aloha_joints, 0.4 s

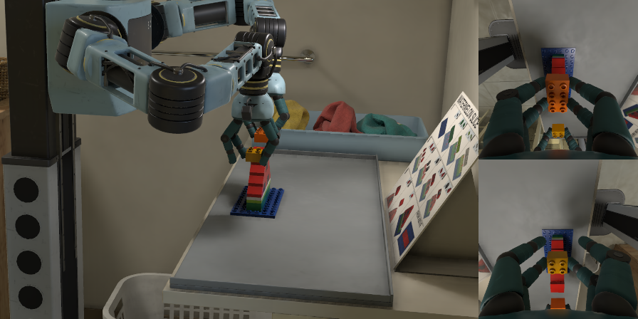R joints 72 43 -73 124 82 -96 -101, 378 -102 145, 1 8 -100, -100 2 -1, 46, tips 19 -25 131, 19 37 131, -19 19 131, -19 -22 131. L joints 102 40 -101 120 -82 73 76, 384 65 157, 0 -16 -99, 100 -4 0, 25, tips 19 19 130, 19 -22 130, -19 -21 131, -19 20 130. Torso joints 682. Base. Camera 552 -1675 559, -12 96 -26, 99 13 3
[1.782, 0.702, -1.767, 2.093, -1.424, 1.279, 1.319, 0.22, 0.019, 0.019, 0.130, 0.019, -0.022, 0.130, -0.019, -0.021, 0.131, -0.019, 0.020, 0.130, 1.265, 0.758, -1.273, 2.156, 1.436, -1.682, -1.768, 0.42, 0.019, -0.025, 0.131, 0.019, 0.037, 0.131, -0.019, 0.019, 0.131, -0.019, -0.022, 0.131, 0.682, 0.000, 0.000, 0.000]

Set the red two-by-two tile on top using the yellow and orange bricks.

[1.784, 0.694, -1.764, 2.089, -1.421, 1.282, 1.323, 0.09, 0.019, -0.006, 0.120, 0.019, 0.018, 0.106, -0.019, 0.021, 0.106, -0.018, -0.021, 0.102, 1.259, 0.804, -1.264, 2.171, 1.444, -1.681, -1.797, 0.41, 0.019, -0.025, 0.131, 0.019, 0.037, 0.131, -0.019, -0.022, 0.104, -0.019, 0.020, 0.105, 0.682, 0.000, 0.000, 0.000]
